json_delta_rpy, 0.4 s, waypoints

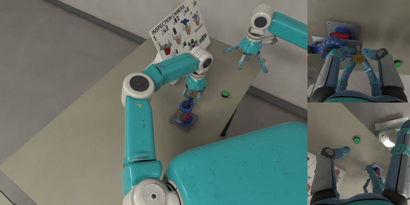R 499 -276 220, 0 0 -100, -55 84 0, 50, tips 0 -32 123, 93 0 111, 0 32 123, -95 0 110. L 471 -48 113, 0 0 -100, 100 0 0, 20, tips 0 17 123, 18 0 123, 0 -17 123, -16 0 123. Camera -109 305 897, 60 -18 -78, -29 -96 0

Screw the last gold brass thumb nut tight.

{"right": {"position": {"x": -0.2, "y": 0.1, "z": -0.1}, "thumb": {"thumb_x": 0.0, "thumb_y": 0.4, "thumb_z": -0.1}, "index": {"index_x": 2.6, "index_y": 0.0, "index_z": -2.7}, "middle": {"middle_x": 0.0, "middle_y": -0.4, "middle_z": -0.1}, "ring": {"ring_x": -1.0, "ring_y": 0.0, "ring_z": -0.5}}, "left": {"position": {"x": 0.0, "y": -0.5, "z": 0.4}, "rotation": {"roll": 0.1, "pitch": 0.1, "yaw": -39.1}, "grip": 0.05, "thumb": {"thumb_x": 0.0, "thumb_y": -5.7, "thumb_z": -2.7}, "index": {"index_x": -8.3, "index_y": 0.0, "index_z": -3.7}, "middle": {"middle_x": 0.0, "middle_y": 9.4, "middle_z": -4.4}, "ring": {"ring_x": 8.0, "ring_y": 0.0, "ring_z": -3.6}}}
